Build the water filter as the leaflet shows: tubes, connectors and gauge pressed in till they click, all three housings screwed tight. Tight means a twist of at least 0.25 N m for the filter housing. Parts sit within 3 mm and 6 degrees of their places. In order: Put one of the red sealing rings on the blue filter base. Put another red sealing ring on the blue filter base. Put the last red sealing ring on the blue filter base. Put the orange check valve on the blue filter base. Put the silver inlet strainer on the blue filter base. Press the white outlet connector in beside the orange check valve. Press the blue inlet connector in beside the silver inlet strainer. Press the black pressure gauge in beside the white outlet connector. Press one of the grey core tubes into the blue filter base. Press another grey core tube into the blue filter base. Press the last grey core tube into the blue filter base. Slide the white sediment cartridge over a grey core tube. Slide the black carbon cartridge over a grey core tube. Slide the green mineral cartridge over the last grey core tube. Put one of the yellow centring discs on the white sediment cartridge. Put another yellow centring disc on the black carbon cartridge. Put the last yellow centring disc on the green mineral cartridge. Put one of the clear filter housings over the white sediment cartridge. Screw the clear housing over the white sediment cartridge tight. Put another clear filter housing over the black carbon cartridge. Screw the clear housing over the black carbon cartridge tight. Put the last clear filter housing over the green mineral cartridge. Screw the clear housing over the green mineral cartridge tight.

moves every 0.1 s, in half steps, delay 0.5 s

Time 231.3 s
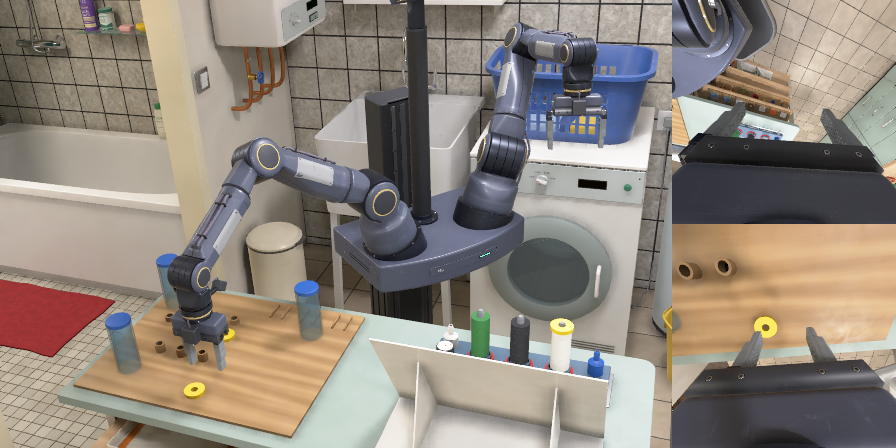C528 R408763592501600500593499463062e444673654 L637697704498598480599500489110e622652791

hold
hold
hold
hold
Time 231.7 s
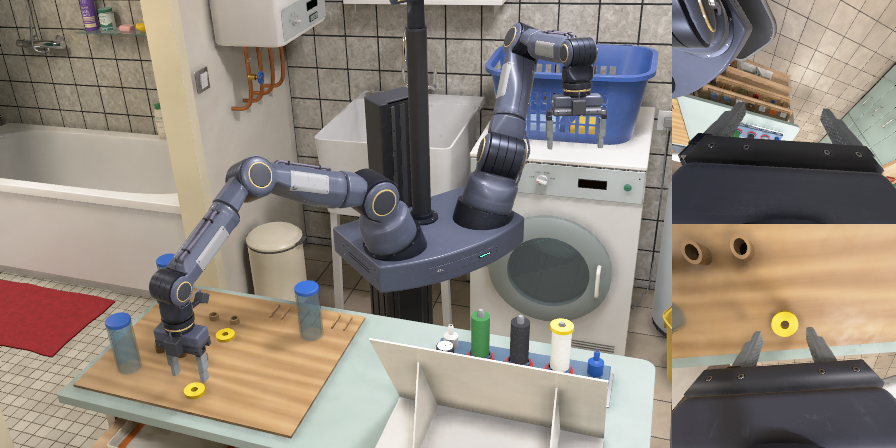C528 R402770592500600500593500463062e441679652 L637697704498598480599500489110e622652791

hold
R503498502
R506498502
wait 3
R501506503
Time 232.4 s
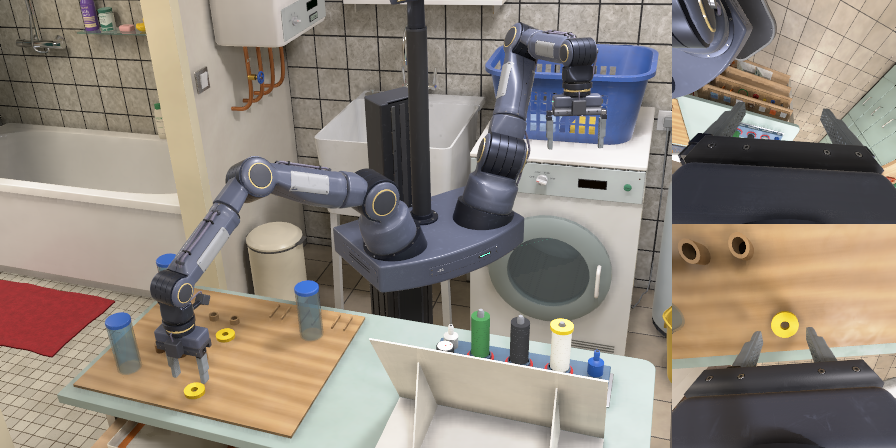C528 R402770592500600500593500463062e441679652 L637697704498598480599500489110e622652791

R501518503
R501534503
R502542501
R502536501
R502522501
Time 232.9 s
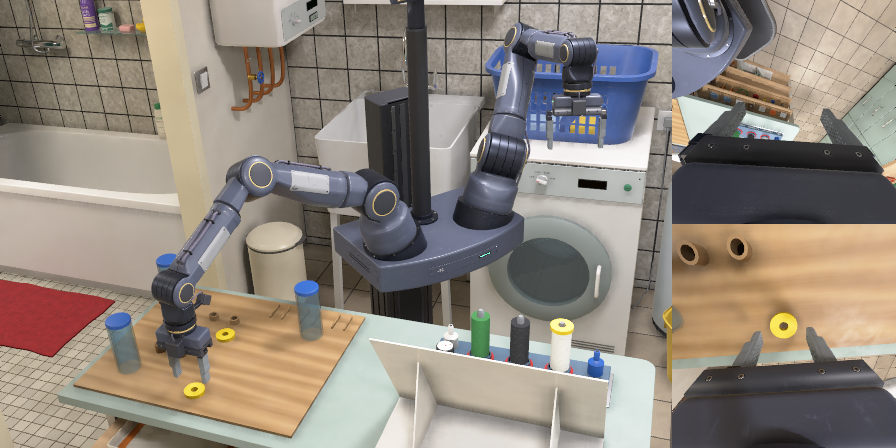C528 R403770592500600500593500463062e441679652 L637697704498598480599500489110e622652791

hold
R502500501
hold
hold
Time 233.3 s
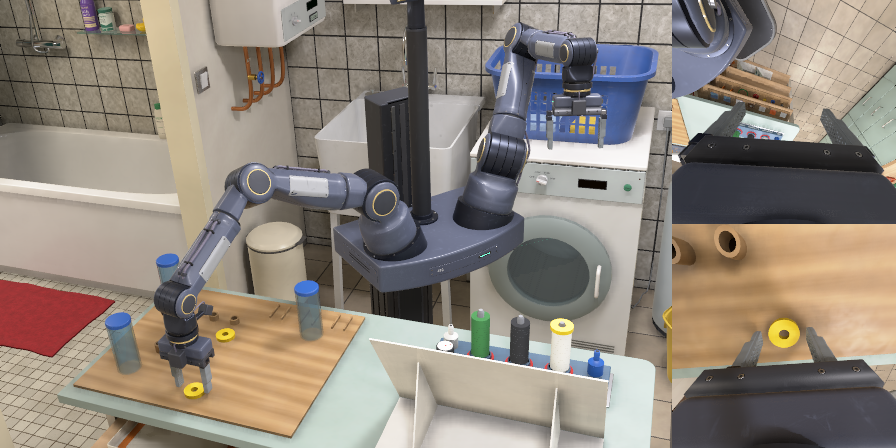C528 R403778592500600500593500463062e440683651 L637697704498598480599500489110e622652791

R502498501500500500474
hold
hold
hold
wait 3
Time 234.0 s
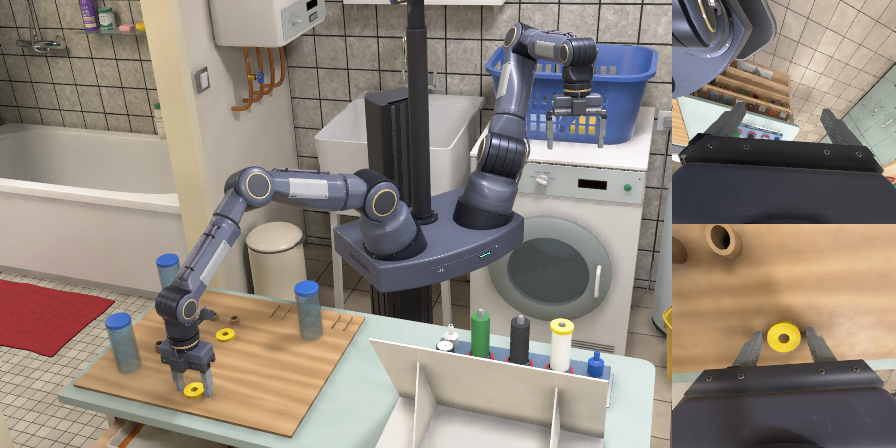C528 R403780592500600500593500463062e440684651 L637697704498598480599500489110e622652791

hold
R502490501
R502476501
R521462502
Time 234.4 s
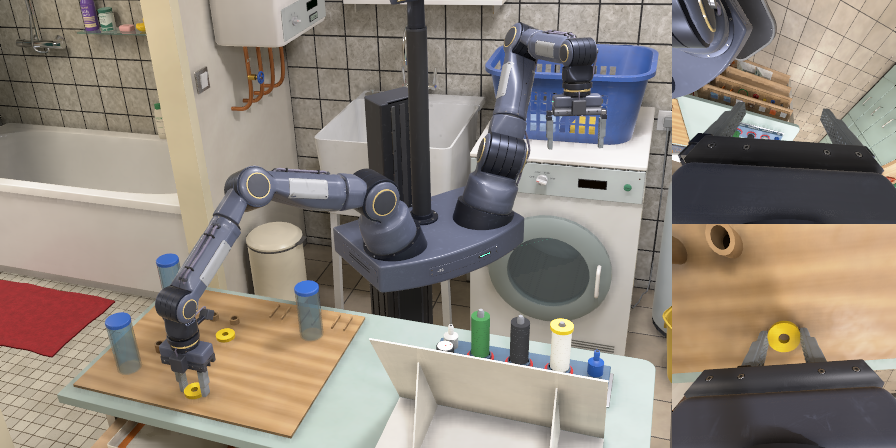C528 R403780592500600500593500463045e440684651 L637697704498598480599500489110e622652791

R550452500
R579450500
R597460500e532436514
R603470501
R604474502
R603474501
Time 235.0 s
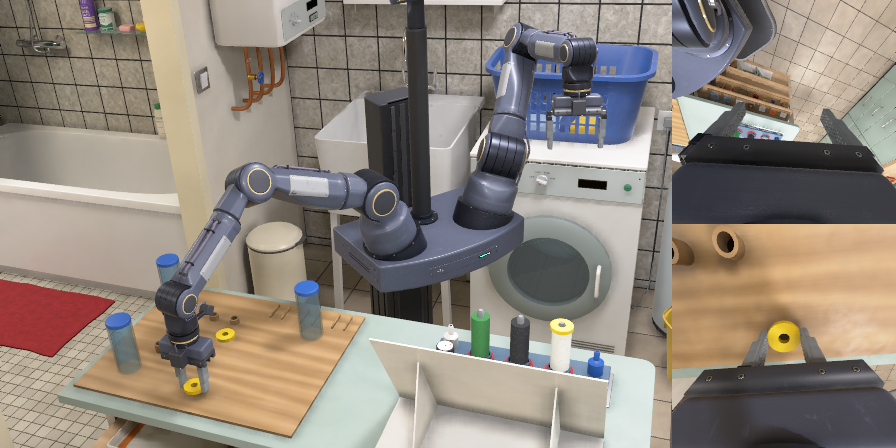C528 R404776592500600500593500463045e441681651 L637697704498598480599500489110e622652791

R607476502
R610476501
R607474502e534466503
R604476502e529472503
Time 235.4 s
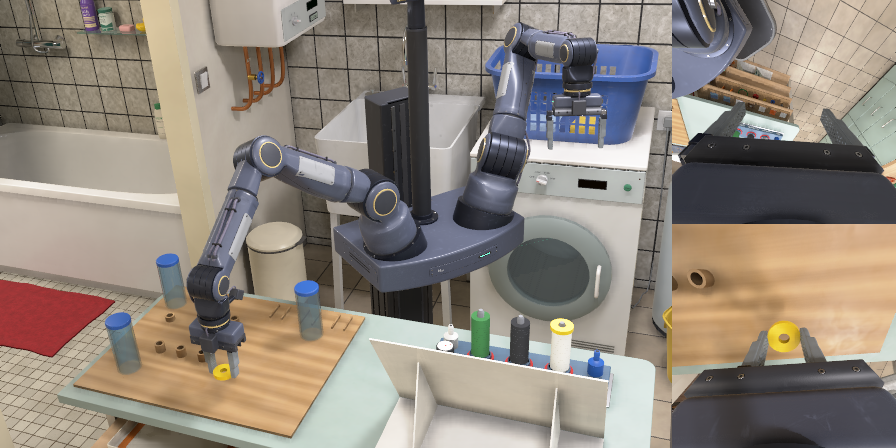C528 R427767592500600500593500463045e450664654 L637697704498598480599500489110e622652791

R605480501
R608480500
R608476500
R604476502
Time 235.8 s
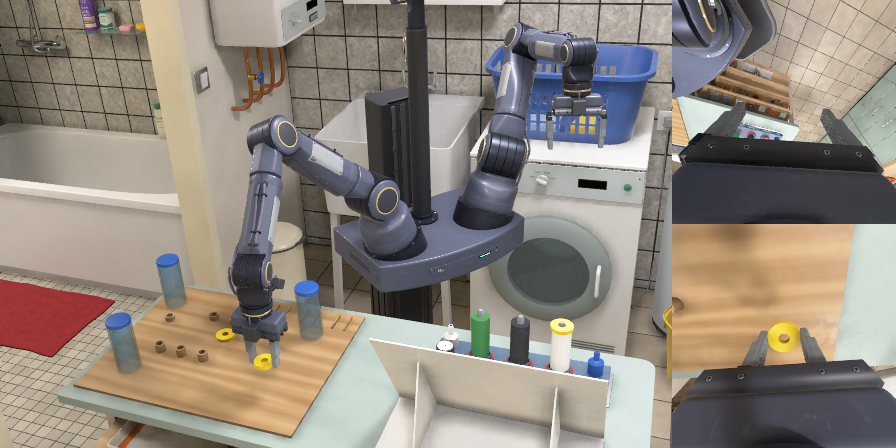C528 R450761592500600500593500463045e459654654 L637697704498598480599500489110e622652791

R606476503
R605476505
R603474504e521496487
R606472503e519500482
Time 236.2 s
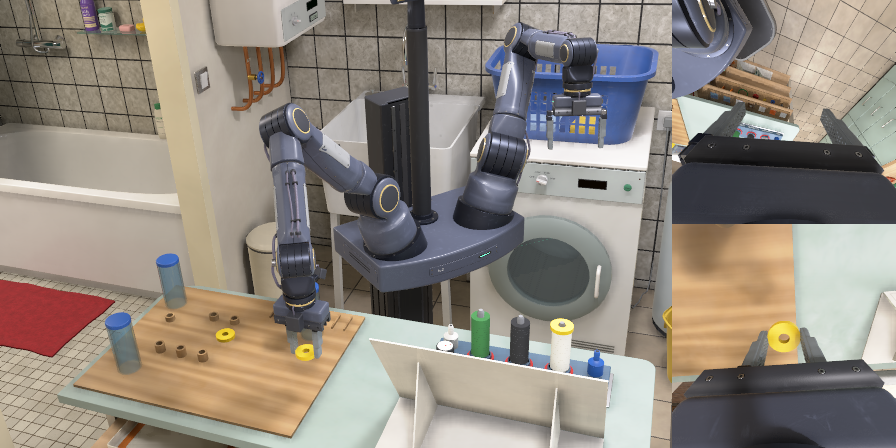C528 R471758592500600500593500463045e465650654 L637697704498598480599500489110e622652791

R604474502e523502477
R607472502e527504470
R603474501e529508467
R604476500
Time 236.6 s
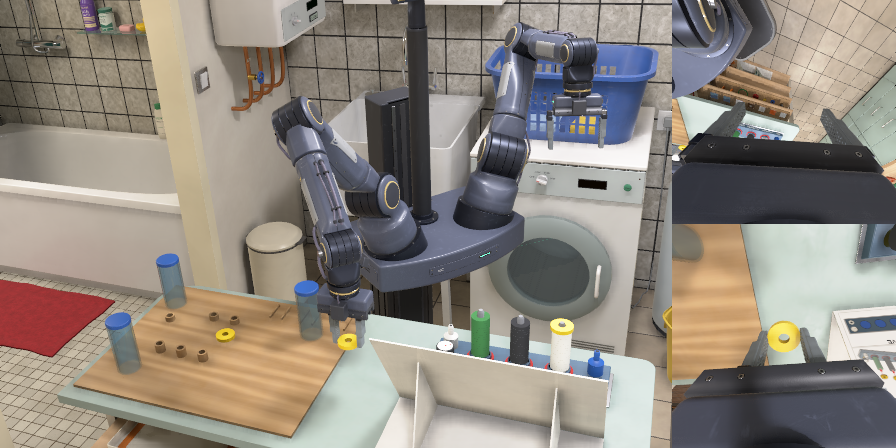C528 R497752593500600500593500463045e473647651 L637697704498598480599500489110e622652791

R608476500
R608474500
R604476502
R603478504
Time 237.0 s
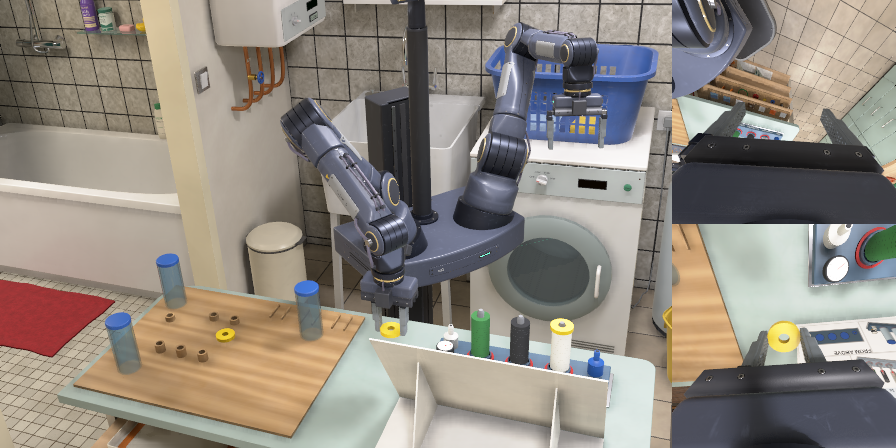C528 R520746594500600500593500463045e478648645 L637697704498598480599500489110e622652791

R606476503e557522461
R606476503e562524462
R605478505e568522466
R594488503
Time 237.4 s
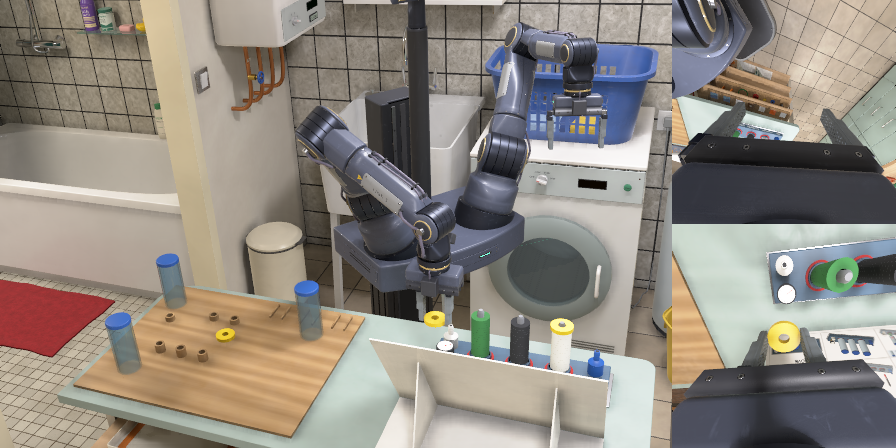C528 R543741593500600500593500463045e489651636 L637697704498598480599500489110e622652791

R584500501
R559512501
R528520502
R504520501
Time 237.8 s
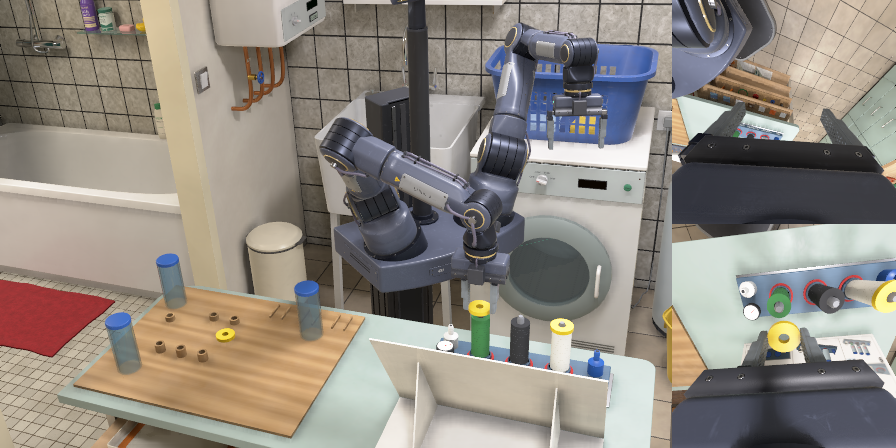C528 R564736594500600500593500463045e499654630 L637697704498598480599500489110e622652791

R497512501
R497504501
hold
hold
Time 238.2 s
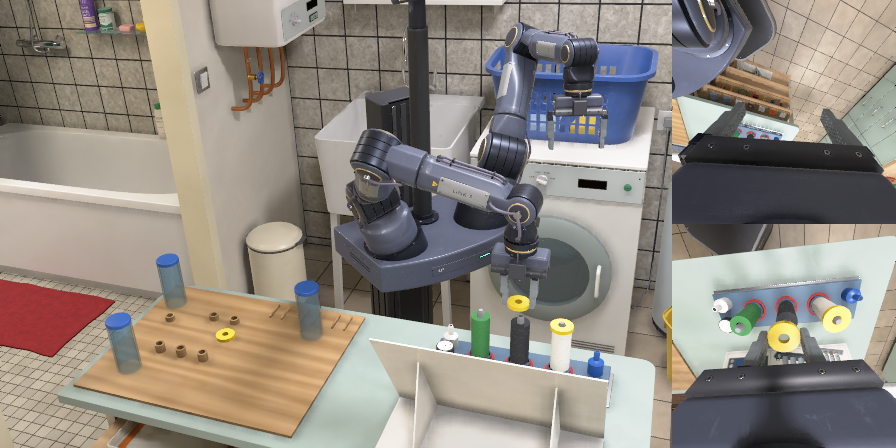C528 R583737594500600500593500463045e514659625 L638697704498598480599500489110e622652792

hold
hold
R494500501
hold
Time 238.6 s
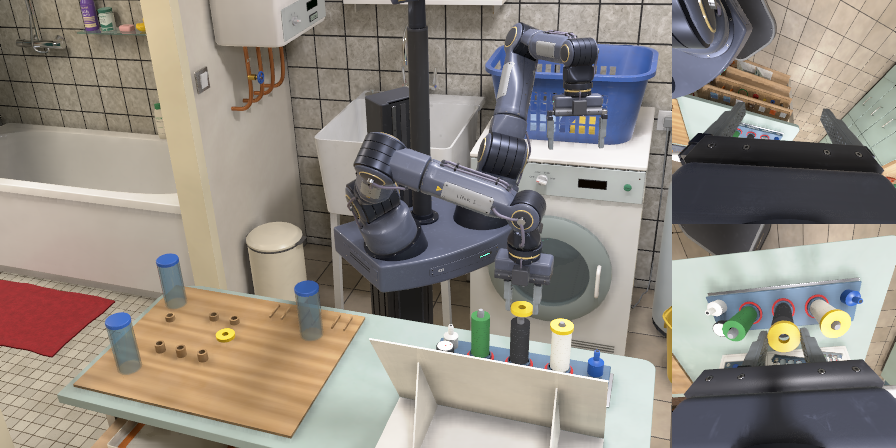C528 R583739594500600500593500463045e514660624 L637697704498598480599500489110e622652792

R496498502
hold
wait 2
R499508502
R499516504
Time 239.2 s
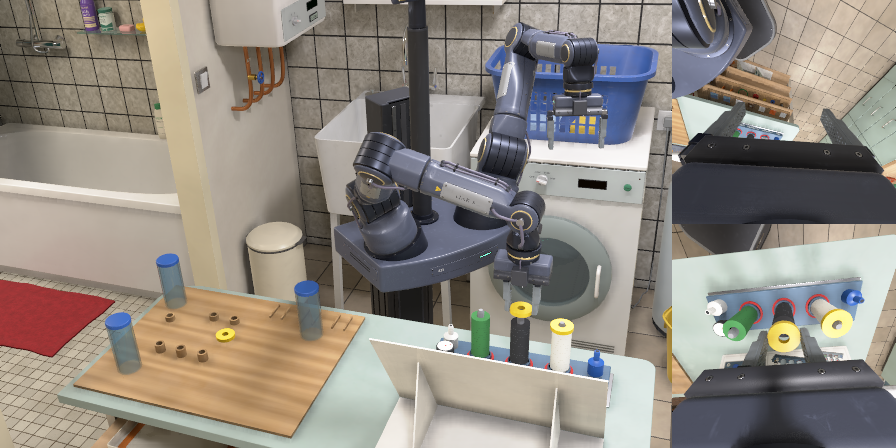C528 R583739594500600500593500463045e513660624 L638697704498598480599500489110e622652791

R499522504
R499524502
R500520500
R499518502
hold
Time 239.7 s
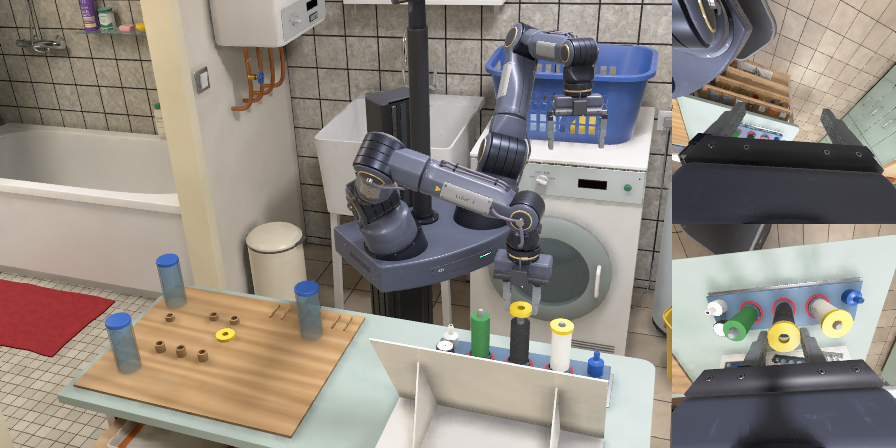C528 R583740594500600500593500463045e514660624 L638697704498598480599500489110e622652791

R499502502
hold
hold
R501498503500500500518
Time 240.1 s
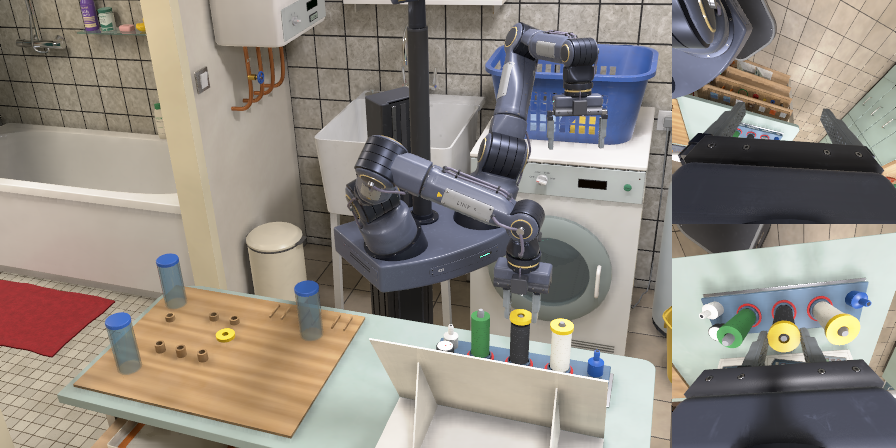C528 R583745594500600500593500463045e514662623 L638697704498598480599500489110e622652791

Re498506496
hold
hold
hold
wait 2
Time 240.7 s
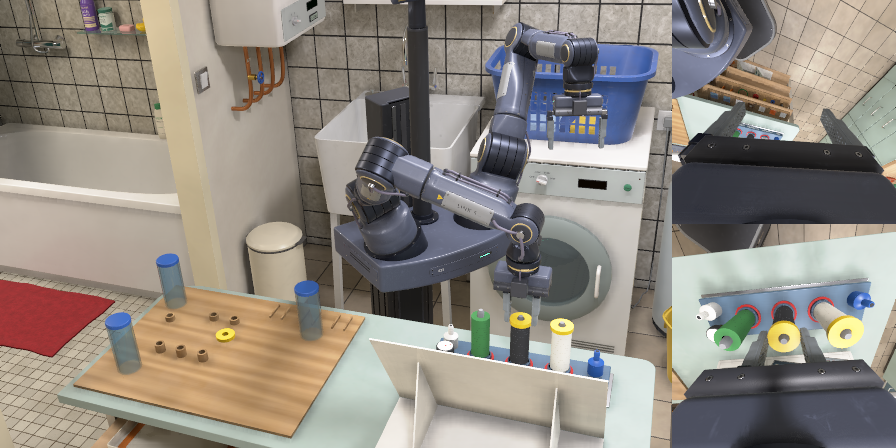C528 R583747594500600500593500463045e514663622 L637697704498598480599500489110e622652791

hold
hold
hold
R497484501
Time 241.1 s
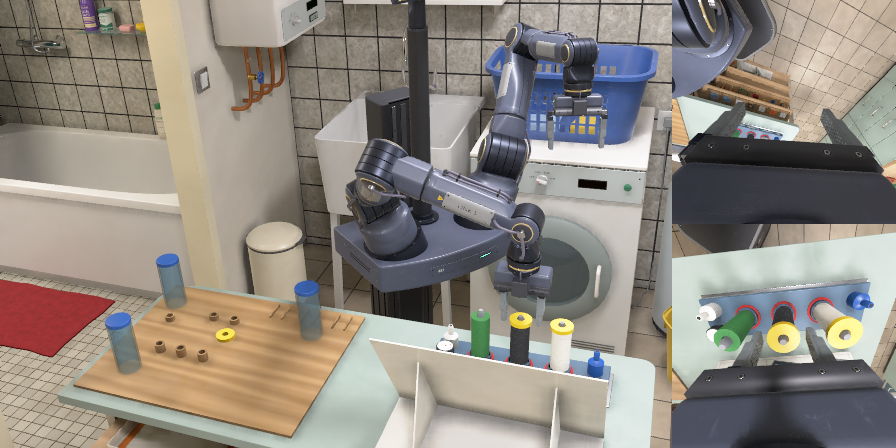C528 R583747594500600500593500463063e514663622 L638697704498598480599500489110e622652791

R494466501
R482448502
R463438504
R432452508
R406478512
R393496513e421472539
R391508512e425476541
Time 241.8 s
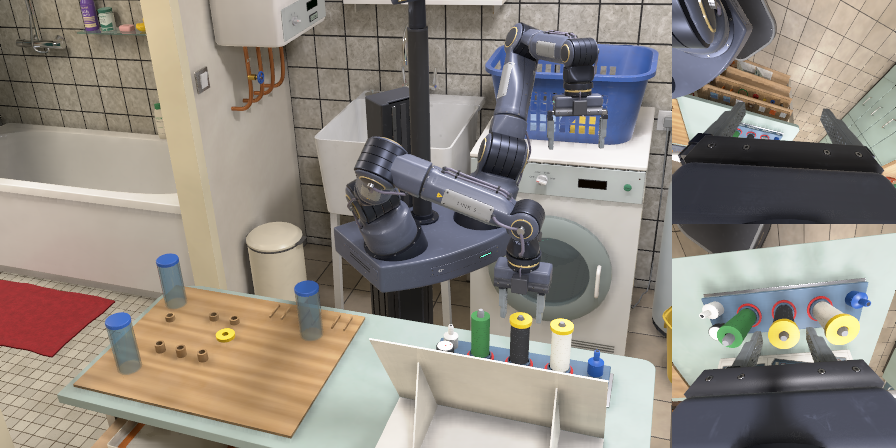C528 R583742594500600500593500463063e512660624 L638697704498598480599500489110e622652791

R392516514e433476547
R395518517e442476550
R392520514e448476552
R395518514e457478553
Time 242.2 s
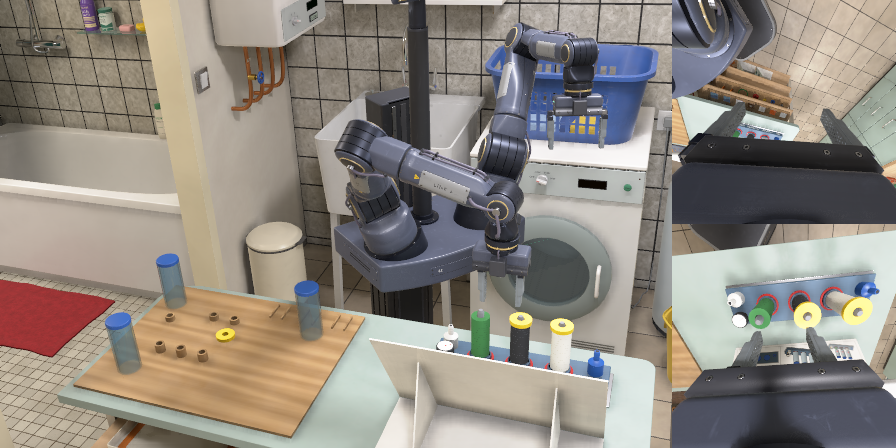C528 R569734596500600500593500463063e502653630 L638697704498598480599500489110e622652791

R392518517
R396518522
R396520522
R395520521
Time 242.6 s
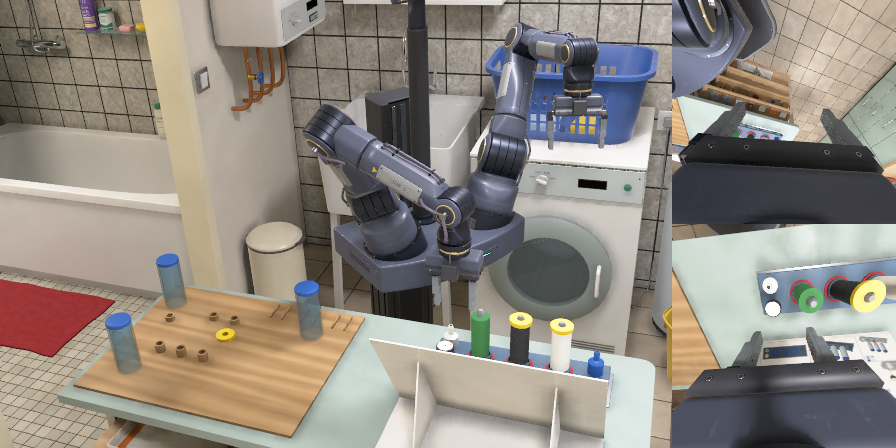C528 R546737598500600500593500463063e487648641 L637697704498598480599500489110e622652791

R395518524
R395518528
R398518530
R395518531
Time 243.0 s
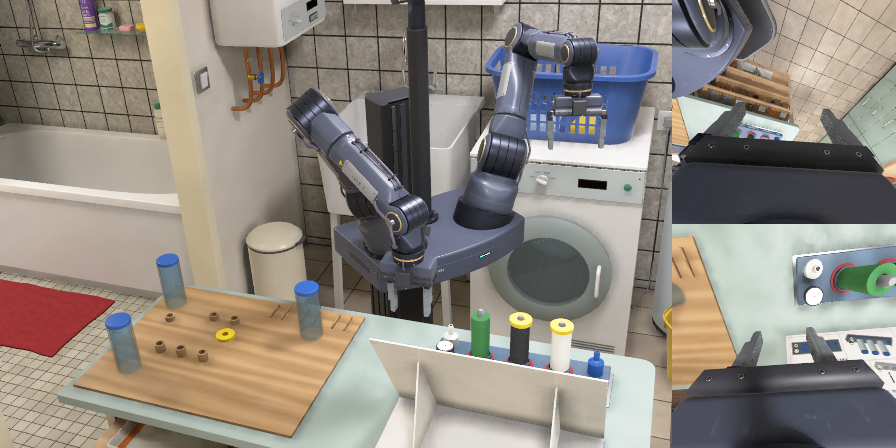C528 R520742602500600500593500463063e478642656 L637697704498598480599500489110e622652791

R397518535
R399516536
R401516537
R401516540
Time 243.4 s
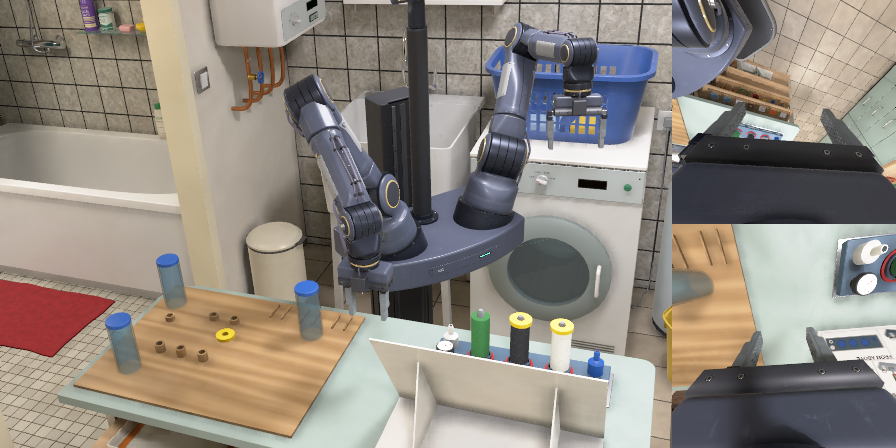C528 R497746608500600500593500463063e477638666 L637697704498598480599500489110e622652791

R400518542
R402518543
R405520545
R402518545e470514502
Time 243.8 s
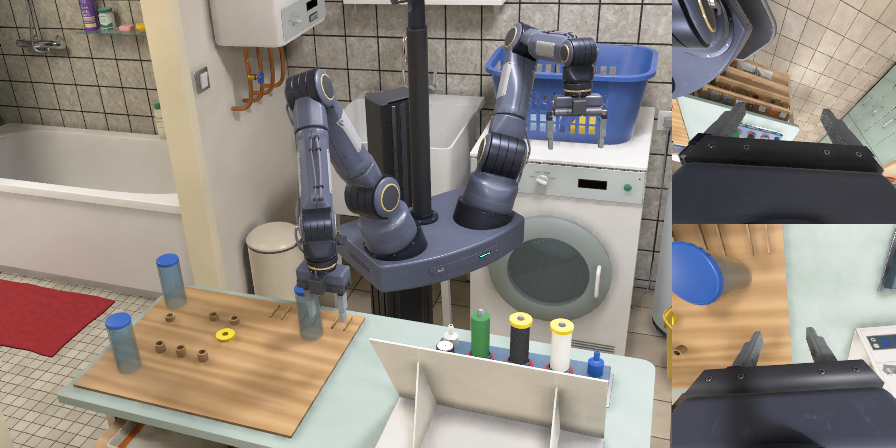C528 R477750614500600500593500463063e478637670 L637697704498598480599500489110e622652791

R403518548
R403518548
R404520547
R410524545
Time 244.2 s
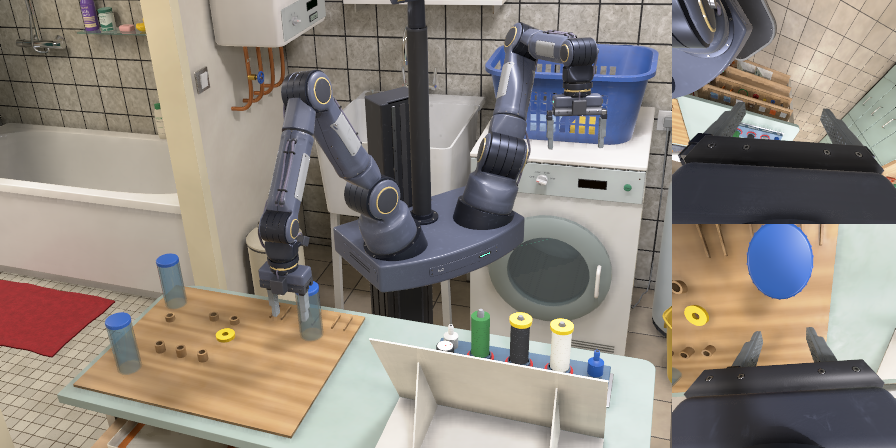C528 R452755624500600500593500463063e475638671 L637697704498598480599500489110e622652791

R419532542
R432536534
R459532521
R483528511
